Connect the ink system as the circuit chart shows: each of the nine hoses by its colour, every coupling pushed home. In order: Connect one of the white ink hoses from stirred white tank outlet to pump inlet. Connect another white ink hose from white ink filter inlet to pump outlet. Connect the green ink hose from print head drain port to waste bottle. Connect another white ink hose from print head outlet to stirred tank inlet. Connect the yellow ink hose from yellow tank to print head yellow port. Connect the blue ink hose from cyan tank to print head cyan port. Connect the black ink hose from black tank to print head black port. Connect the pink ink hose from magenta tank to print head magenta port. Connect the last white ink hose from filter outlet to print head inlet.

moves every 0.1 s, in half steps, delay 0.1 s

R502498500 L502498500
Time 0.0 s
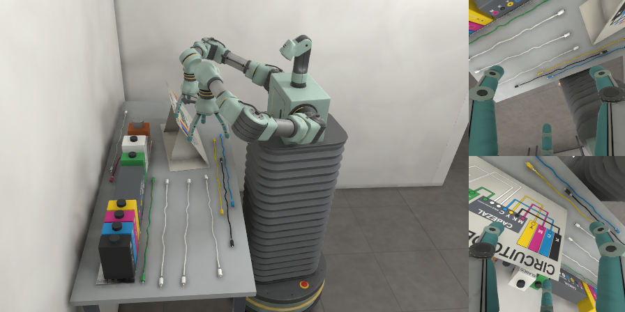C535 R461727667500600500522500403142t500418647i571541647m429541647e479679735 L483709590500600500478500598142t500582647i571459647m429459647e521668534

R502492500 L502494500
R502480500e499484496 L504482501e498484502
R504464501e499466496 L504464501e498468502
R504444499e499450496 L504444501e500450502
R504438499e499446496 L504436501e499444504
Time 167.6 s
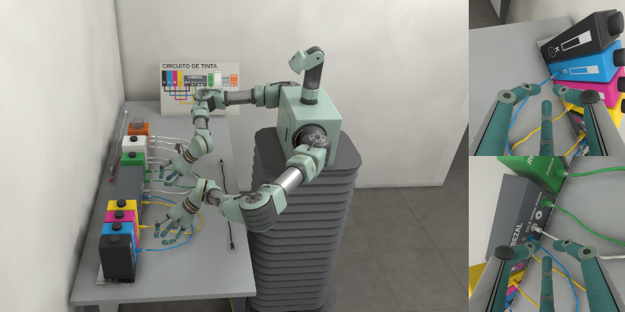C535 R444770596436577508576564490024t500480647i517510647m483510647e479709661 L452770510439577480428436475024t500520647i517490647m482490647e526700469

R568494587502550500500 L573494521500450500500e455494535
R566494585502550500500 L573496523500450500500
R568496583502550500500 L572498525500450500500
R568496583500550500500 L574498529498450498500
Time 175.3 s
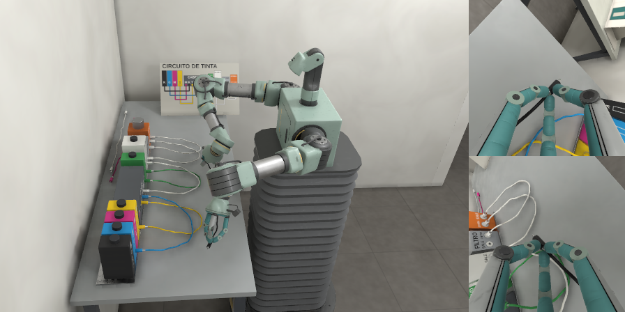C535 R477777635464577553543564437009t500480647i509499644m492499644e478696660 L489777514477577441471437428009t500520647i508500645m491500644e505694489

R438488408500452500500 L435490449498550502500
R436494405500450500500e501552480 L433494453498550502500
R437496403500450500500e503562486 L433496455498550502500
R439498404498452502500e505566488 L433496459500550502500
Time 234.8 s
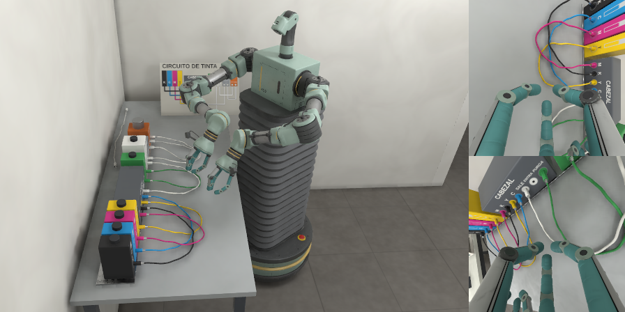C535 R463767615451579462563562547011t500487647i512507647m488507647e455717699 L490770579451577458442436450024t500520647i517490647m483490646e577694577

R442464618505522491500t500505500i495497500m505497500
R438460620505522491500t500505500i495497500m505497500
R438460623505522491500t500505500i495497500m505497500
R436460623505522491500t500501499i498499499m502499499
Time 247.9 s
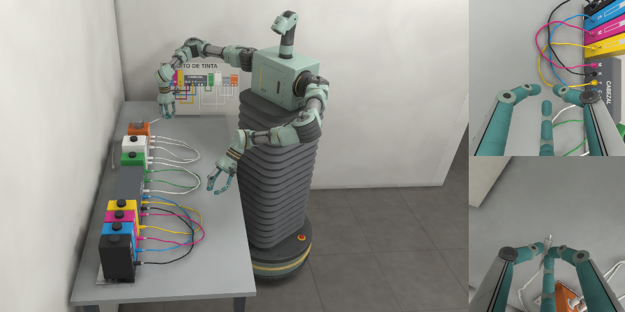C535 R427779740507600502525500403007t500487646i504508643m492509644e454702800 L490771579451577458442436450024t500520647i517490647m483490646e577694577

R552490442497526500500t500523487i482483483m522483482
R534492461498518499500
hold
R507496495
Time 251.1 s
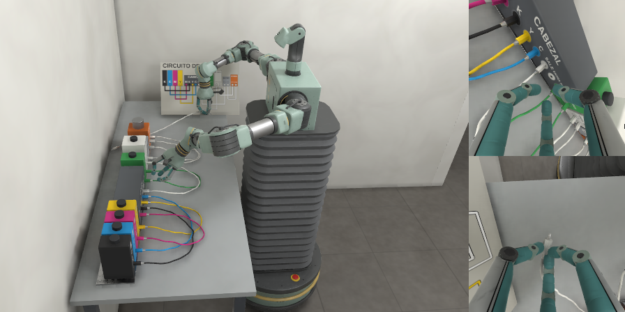C535 R475778754507600497449501414007t500486646i504508643m493509644e526703798 L433770598436577493424436492024t500520647i517490647m483490646e502694547

R525498401511538491500 L533496462500488500500
R528496390511542489500 L539494457500488500500
R528496386511544489500t500525485i480482481m523482480 L543494453500486500500
R530496386509544489500t500527482i476481476m526480476 L545496451500486500500
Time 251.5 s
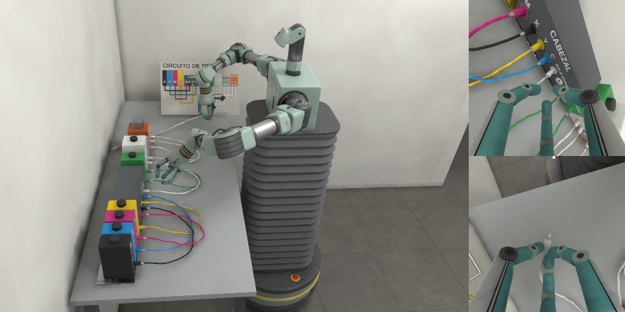C535 R479778739513599500433509426007t500486646i504508643m493509644e514704792 L439770592437577489424436487024t500520647i517490647m483490646e507694542

R530498384509544489500t500530480i474479473m529479472 L547496451500484500500
R530500384509540491500t500531478i472478470m530478470 L547496451500484500500
R526502381508536495500 L547494451500484500500
R522504381504528498500t500529480i474479473m528479473 L545494451500484500500
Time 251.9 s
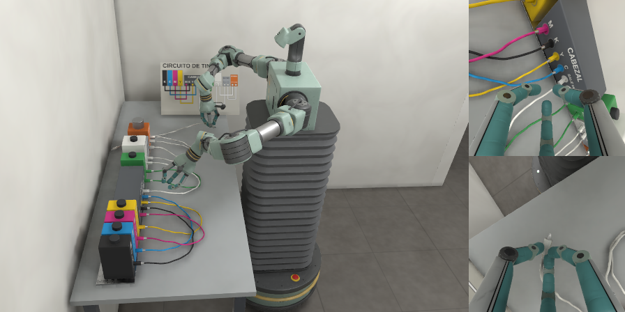C535 R483778719519598502418517445006t500487646i504508643m493508644e499705781 L446769583438577483426436480024t500520647i517490647m483490646e513694537

R520506381504522500500t500523486i480482481m522483481 L545494451500484500500
R520506381502518502500t500522487i481483482m521483482 L545494453500484500500
R520508381502514504500 L545494453500484500500
R520508381500512506500 L545496451500484500500
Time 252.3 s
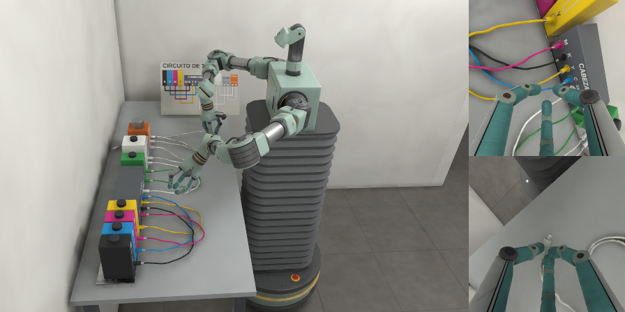C535 R487780696518598502412517456006t500487646i504508643m493509644e486706765 L455769574440577477428436472024t500520647i517490647m483490646e520694532

R518508381500512506500 L545496451498484500500
R518508381500512506500 L545496451498486500500
R518510381500512506500 L545494453498486500500
R518510381499512508500 L547494453500484500500
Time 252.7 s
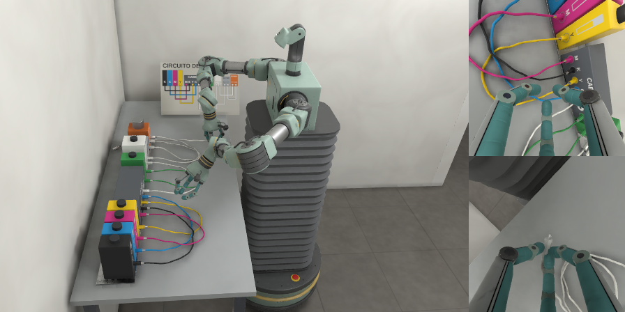C535 R489782678515599502409514462006t500487645i504508644m493508644e476708745 L461769566442577472431436467024t500520647i517490647m483490646e528695527

R522510379500512506500t500524485i477481477m524482478e470516374 L547492453500484500500
R522510379500512506500t500527483i474479473m527480475e479516372 L547492453500484500500
R522510381499512508500t500528481i473478471m529479472e486518375 L547492453500484500500
R518514383499510510500i472478469m529479471e494516375 L547494455500484500500
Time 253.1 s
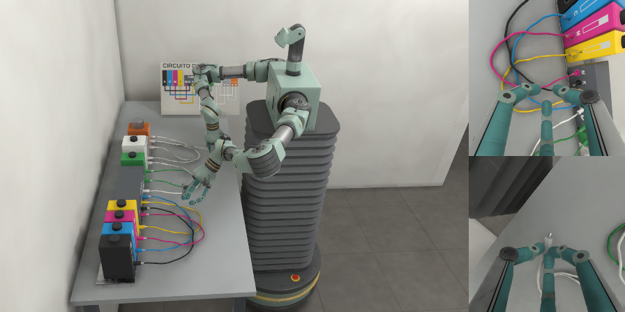C535 R492784654510599501405510469000t500495642i504504642m494504643e472710723 L470768556445577467435436460024t500520647i517490647m483490646e537695522

R518518385499510510500t500528480m529478470e502518378 L545496455500484500500
R516522385499508512500t500522484i472482473m529483472e510520378 L545494455500486500500
R518524385497508512500i473482473 L543494457500486500500
R498492526500498498500t500496505i504500505m498502504 L493496514500502500500
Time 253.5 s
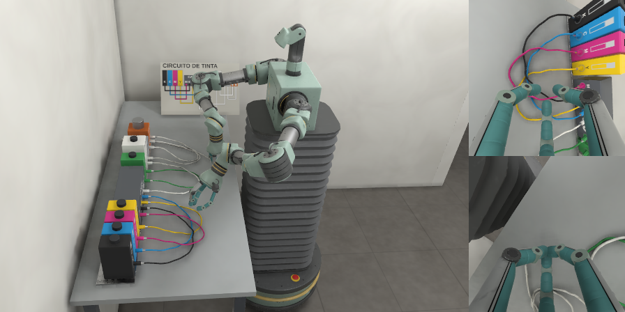C535 R495788636505600501404505474000t500495642i504504642m494503643e473713701 L477768549448577463438436455024t500520647i517490647m483490646e546695519

hold
Rt500498504i502500504m499501504
Rt500503501i498498501m503499501 L493496516498502500500
Rt500505500m504498500
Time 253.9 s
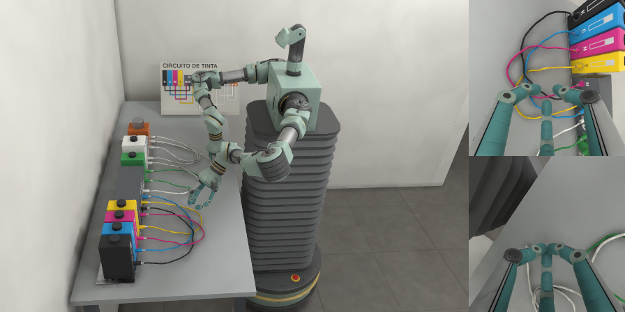C535 R493786645508600501404508472001t500491647i507504647m492505647e472711710 L473767553447577464436436457024t500520647i517490647m483490646e542695520

R506496498t500508496i491494494m510495494
Rt500521487i475485481m525486481
Rt500531477i464479464m536479465
Rt500532475i462478460m537478461
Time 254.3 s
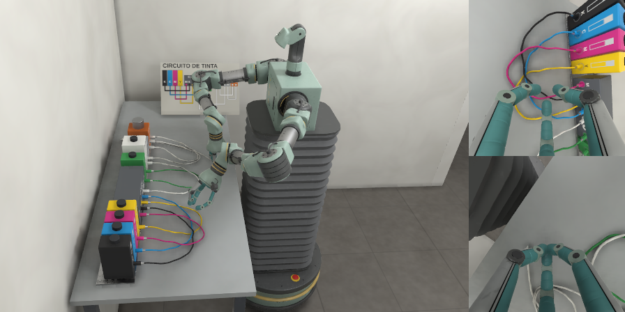C535 R494786644507600502404508472000t500495646i505504646m495503646e472711709 L474768552447577464437436457024t500520647i517490647m483490646e542695520

R491482513498498504500t500527479i467480467m533481467
R481456521497494508500t500510491i485490486m516491486
R467434538497484512500t500491499i506502498m495503498e493456544
R462428556497470512500t500486501i513506501m488507501
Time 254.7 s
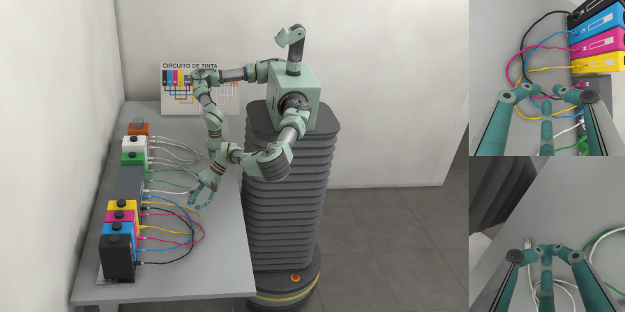C535 R491781647504600500405504468000t500492645i506503645m494503645e471706713 L474768552447577464437436457024t500520647i517490647m483490646e542695520

R459438571497460510500i512507502m489507502
R465454580500454506500
R469468580500454502500
R473476578500452500500
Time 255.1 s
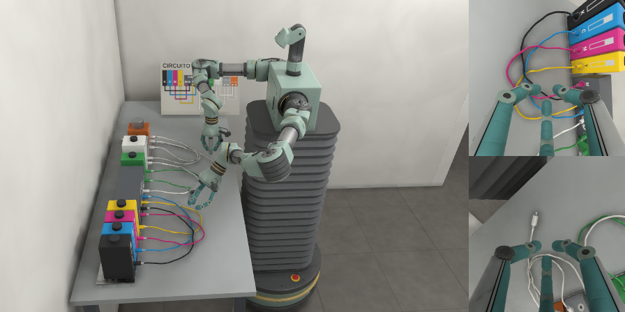C535 R483772661500600500418499443023t500481647i517510647m483509647e471701727 L474768552447577464437436457024t500520647i517490647m483490646e542695520

R473478578500452500500
R475478578502452500500
R473478578502454500500e523504578
R471480576504454500500
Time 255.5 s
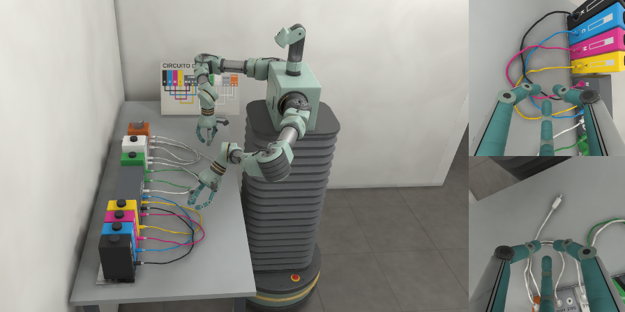C535 R479768672500600500434500424023t500480647i517510647m483510647e475700742 L474768552447577464437436457024t500520647i517490647m483490646e542695520

R467482574504454500500
R465484570508452501500
R461486566510454503500
R458488561512454503500
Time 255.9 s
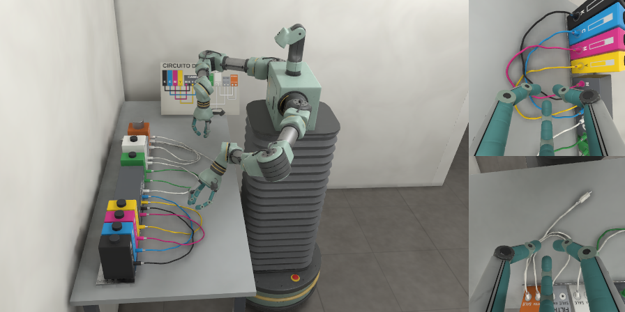C535 R473766684499600503458503409023t500480647i517510647m483510647e478700752 L474768552447577464437436457024t500520647i517490647m483490646e542695520

R454490557514454505500
R452492553516454505500
R448494551518456505500
R447496549518456505500
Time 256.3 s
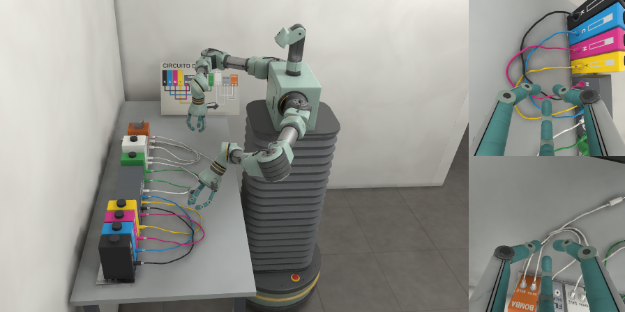C535 R464765694495599511483510402023t500480647i517510647m483510647e480699756 L474768552447577464437436457024t500520647i517490647m483490646e542695520

R447496547520458507500
R449498545520458507500e504514506
R449498545520458507500e504518504
R449498547520458507500e506524506
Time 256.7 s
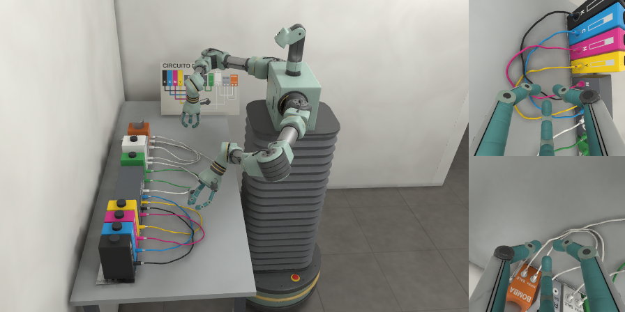C535 R453765703486597521511522403023t500480647i517510647m483510647e481701757 L474768552447577464437436457024t500520647i517490647m483490646e542696520

R447498547520456507500e507520511
R447496549520456507500e509522513
R447496547520456507500
R449496547520458507500
